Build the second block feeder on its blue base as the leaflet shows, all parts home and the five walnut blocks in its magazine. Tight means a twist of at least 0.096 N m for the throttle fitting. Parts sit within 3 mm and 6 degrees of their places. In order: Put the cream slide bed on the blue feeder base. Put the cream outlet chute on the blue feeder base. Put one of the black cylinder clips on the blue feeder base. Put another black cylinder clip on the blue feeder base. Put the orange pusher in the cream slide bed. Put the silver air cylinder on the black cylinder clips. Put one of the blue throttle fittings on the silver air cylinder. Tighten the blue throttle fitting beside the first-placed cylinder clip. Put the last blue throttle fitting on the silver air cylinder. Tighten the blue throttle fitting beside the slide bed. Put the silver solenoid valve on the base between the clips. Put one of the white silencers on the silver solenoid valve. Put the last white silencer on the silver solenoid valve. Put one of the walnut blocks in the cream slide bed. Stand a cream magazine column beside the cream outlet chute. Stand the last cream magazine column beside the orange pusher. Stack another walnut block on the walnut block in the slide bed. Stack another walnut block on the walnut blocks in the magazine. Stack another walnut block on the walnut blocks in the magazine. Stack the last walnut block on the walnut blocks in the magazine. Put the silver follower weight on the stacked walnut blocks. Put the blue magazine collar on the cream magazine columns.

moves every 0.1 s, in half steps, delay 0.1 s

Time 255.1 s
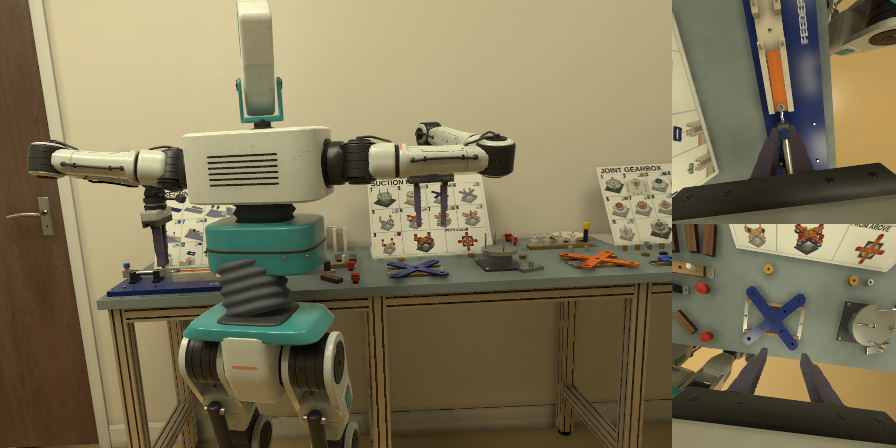C511 R569570597500600500600500498060e593517528 L362591614500600500480500402018e321506554

L500500500500598500500
L500500500500600500500e500502498
Re500498500 L500500500500600500500
L500500500500598500500e498500498
L500500500500598500500
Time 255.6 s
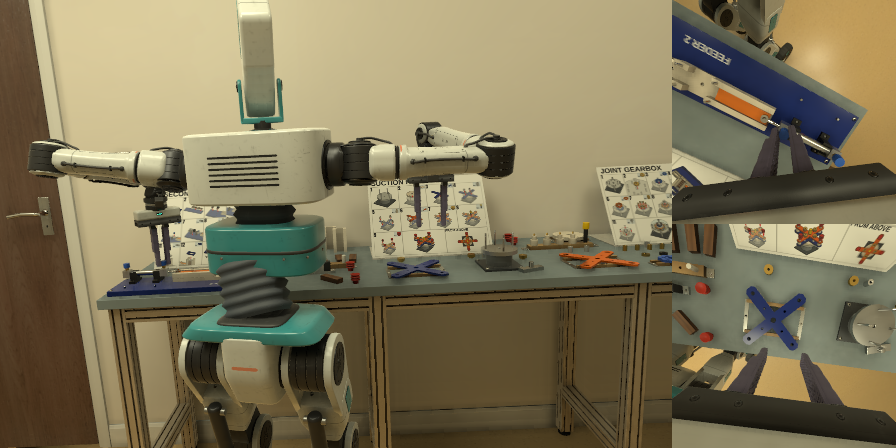C511 R569570597500600500600500498060e593517528 L363591615500600500409500458018e321505555

L500500500500600500500
L500500500500600500500
L500500498500598500500e500502496
L500500498500598500500
L498500500500600500500
